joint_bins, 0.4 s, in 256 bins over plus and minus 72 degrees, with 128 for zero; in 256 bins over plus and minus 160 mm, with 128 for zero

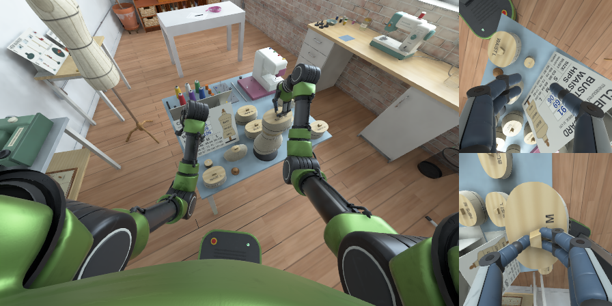R joints 0 42 84 19 -92 155, 716 -186 363, -4 -2 -100, -85 -52 4, 12, tips 0 -14 144, 12 14 146, -12 15 146. L joints -7 18 110 -36 -104 -134, 567 224 292, 1 0 -100, 57 82 0, 45, tips 0 32 145, 12 -30 147, -12 -30 146. Torso joints 675. Base. Camera 104 6 926, 52 5 -85, 9 -100 0

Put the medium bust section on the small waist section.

128 126 127 128 130 127 0 128 128 128 128 128 128 128 128 128 128 128 128 128 128 128 91 128 128 128 128 128 128 128 128 128 128 128 128 128
